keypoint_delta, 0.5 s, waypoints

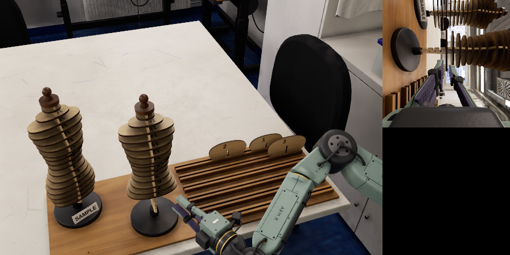R -25 813 698, -67 0 74, 0 -100 0, 12. Base. Camera 950, 0 62 78, 100 0 0

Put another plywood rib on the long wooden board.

R489500506499501500499501500 B500500500
